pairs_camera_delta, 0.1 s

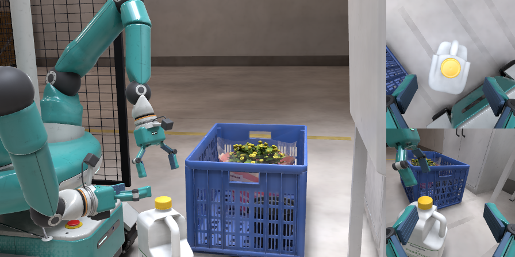R -137 149 1163, 73 -11 68, 68 -3 -73, 96. L -93 124 1318, 26 96 -8, -77 16 -61, 96. Camera 763, -2 -97 -23

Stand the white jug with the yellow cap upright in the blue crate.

R: position x=+0 y=+0 z=+0 | L: position x=+0 y=+11 z=+1 grip=-26
